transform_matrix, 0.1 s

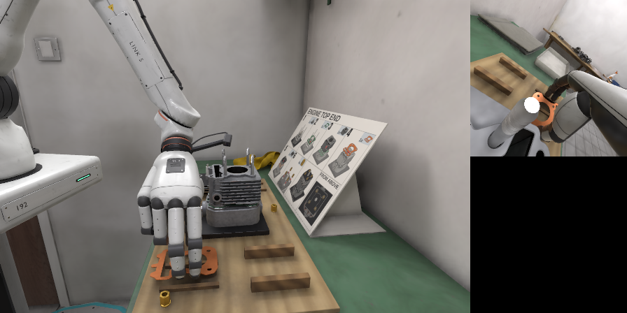R 524 -33 841, 4 -14 -99, 31 -94 15, 83, tips 21 14 177, 34 119 178, 9 119 178, -14 57 94, -30 56 84. Base. Camera 686 -410 1144, -18 94 -28, 98 18 -1
matrix: 0.951 0.305 0.040 0.524 0.308 -0.941 -0.141 -0.033 -0.006 0.146 -0.989 0.841; gripper: 0.083; thumb: 0.021 0.014 0.177; index: 0.034 0.119 0.178; middle: 0.009 0.119 0.178; ring: -0.014 0.057 0.094; little: -0.030 0.056 0.084
base: 0.000 0.000 0.000

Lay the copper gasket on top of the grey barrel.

matrix: 0.951 0.306 0.039 0.524 0.308 -0.941 -0.143 -0.033 -0.007 0.148 -0.989 0.840; gripper: 0.077; thumb: 0.021 0.020 0.177; index: 0.034 0.114 0.178; middle: 0.009 0.113 0.178; ring: -0.014 0.057 0.093; little: -0.029 0.056 0.085
